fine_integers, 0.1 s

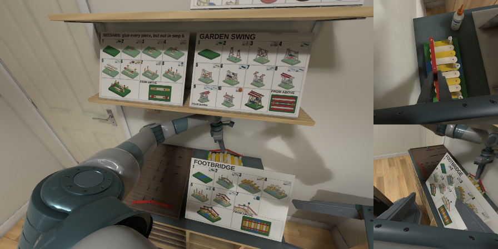R 393 -61 344, -1 71 -71, 100 1 0, 113. L 719 286 110, 17 -29 -94, -87 -50 0, 11. Base. Head 42 36. Camera 121 59 744, 60 54 -59, 67 -74 0
39261,-6086,34369,-17526,-17639,-7216,11257,71913,28623,11017,25433,-14780,4356,1111,0,0,0,7320,6290

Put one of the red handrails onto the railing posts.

39283,-6080,34364,-17530,-17643,-7211,11257,71886,28645,10764,25483,-14821,4320,764,5,-13,-3,7311,6292
